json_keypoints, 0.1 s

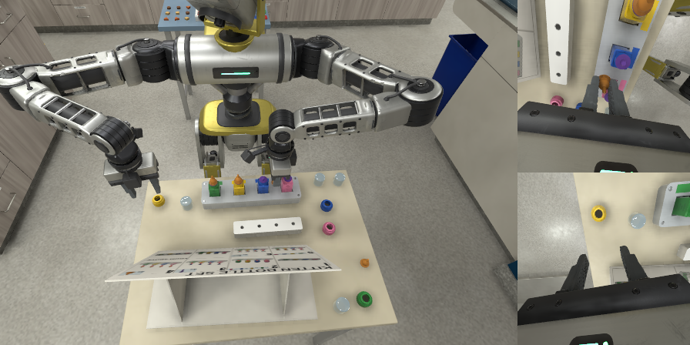R 330 -253 984, 0 1 -100, -18 98 1, 52. L 293 102 958, 0 0 -100, -100 -2 0, 16. Base. Camera 747 8 1614, -59 6 -81, 7 100 2
{"right": {"points": [330.9, -254.4, 1103.8, 336.8, -289.1, 983.5, 324.1, -217.9, 984.1]}, "left": {"points": [293.0, 101.3, 1078.0, 275.3, 101.4, 957.9, 311.6, 102.2, 958.1]}, "base": [0.0, 0.0, 0.000]}

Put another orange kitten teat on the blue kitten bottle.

{"right": {"points": [337.1, -281.1, 1106.2, 343.7, -316.9, 986.2, 329.7, -245.9, 986.1]}, "left": {"points": [273.8, 73.9, 1080.3, 259.0, 73.4, 960.3, 288.4, 74.0, 960.3]}}
